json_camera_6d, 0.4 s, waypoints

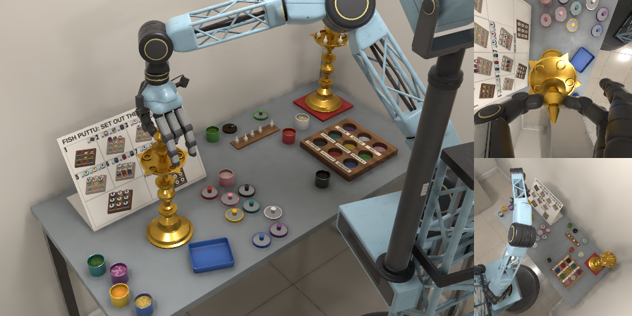R -204 -51 1544, -4 81 58, 70 44 -56, 32, tips 0 -28 157, 30 94 176, 0 27 159, -30 99 175. Base. Camera 1284, 0 -78 -63
{"arm": {"position": [-0.204, -0.051, 1.544], "rotation": [0.712, -0.390, 0.585, 0.702, 0.436, -0.563], "gripper": 0.032, "thumb": [0.000, -0.028, 0.157], "index": [0.030, 0.094, 0.176], "middle": [0.000, 0.027, 0.159], "ring": [-0.030, 0.099, 0.175]}, "base": [0.000, 0.000, 0.000]}

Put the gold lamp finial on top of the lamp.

{"arm": {"position": [-0.204, -0.051, 1.545], "rotation": [0.999, -0.009, 0.048, 0.044, 0.615, -0.787], "gripper": 0.017, "thumb": [0.000, -0.023, 0.156], "index": [0.030, 0.094, 0.176], "middle": [0.000, 0.017, 0.155], "ring": [-0.030, 0.096, 0.175]}, "base": [0.000, 0.000, 0.000]}
